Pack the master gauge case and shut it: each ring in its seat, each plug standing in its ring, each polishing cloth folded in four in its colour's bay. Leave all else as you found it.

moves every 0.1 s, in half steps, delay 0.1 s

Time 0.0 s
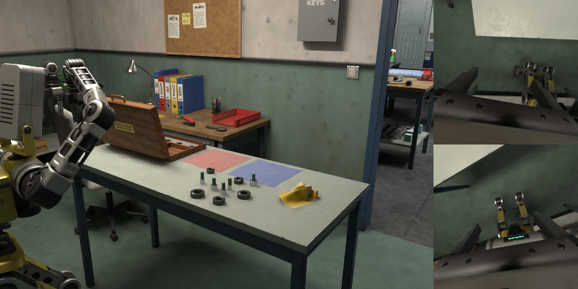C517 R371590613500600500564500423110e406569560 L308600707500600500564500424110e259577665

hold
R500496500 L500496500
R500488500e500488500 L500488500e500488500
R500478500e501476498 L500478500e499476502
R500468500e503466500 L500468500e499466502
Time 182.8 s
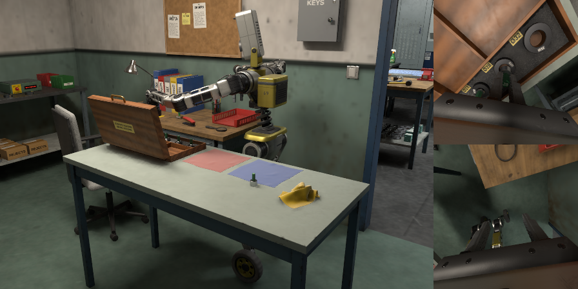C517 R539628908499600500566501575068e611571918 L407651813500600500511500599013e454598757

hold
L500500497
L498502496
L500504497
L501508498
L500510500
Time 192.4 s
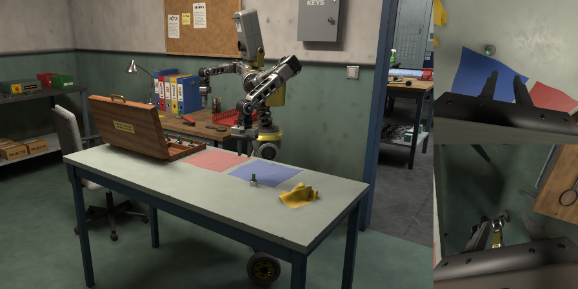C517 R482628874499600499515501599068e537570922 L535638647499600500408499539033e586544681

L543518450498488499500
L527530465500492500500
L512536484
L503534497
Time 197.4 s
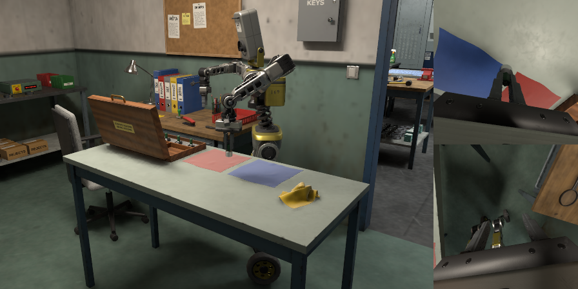C517 R482628874499600499515501599068e537570922 L512633666500600500408500538014e573543676

L439500558500518500500
L438500560502518501500
L439498558502516501500
L440496557500516500500
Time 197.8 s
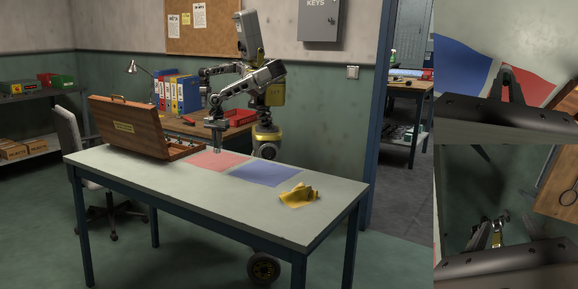C517 R482628874499600499515501599068e537570922 L499633679500600500413500550014e563550670

L439498558500518500500
L438500560502518501500
L438500560502516501500
L442500558500516500500
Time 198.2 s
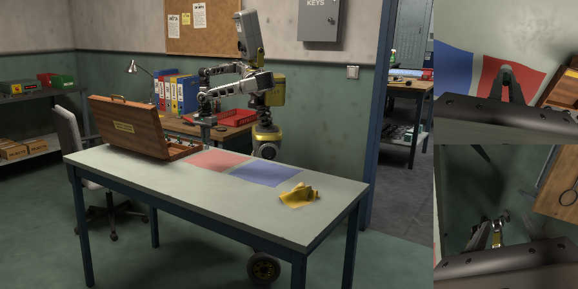C517 R482628874499600499515501599068e537570922 L485633692500600500421500561014e549566666

L447498552500516500500
L454494545499512502500
L464494535500510503500
L475498526502508501500
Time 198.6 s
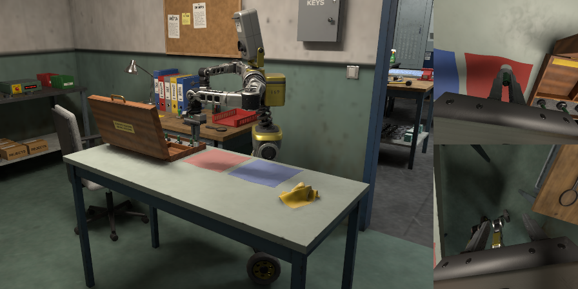C517 R482628874499600499515501599068e537570922 L474632703500600500428500569014e536583667

L487500515
hold
L500500500
hold
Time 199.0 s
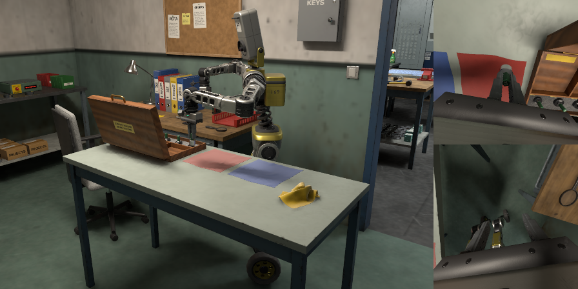C517 R482628874499600499515501599068e537570922 L472632705500600501430500571014e533586668

B500500499
B501500494
B501500486
B502500475
R502500501 B503500464
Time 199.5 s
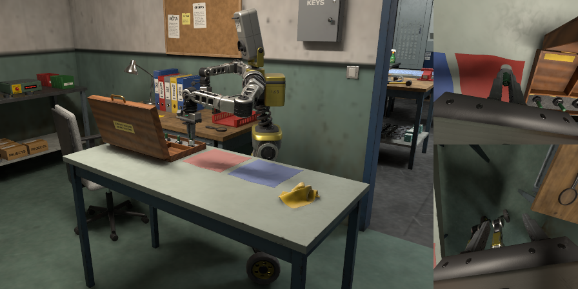C517 R484628877499600499518501598068e542570923 L469633708500600501432500573014e528586670

L499498502 B505500455
B506500447
L499500502 B506499440
R502500501 L499500502500502500500 B506499433
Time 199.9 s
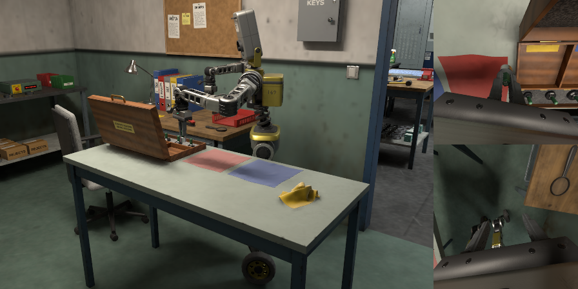C517 R494628887499600500530501596068e555570925 L457632721500600501441500581014e512586675

L500498503 B507500428
R502500501 B507500425
B507499423
B508499421
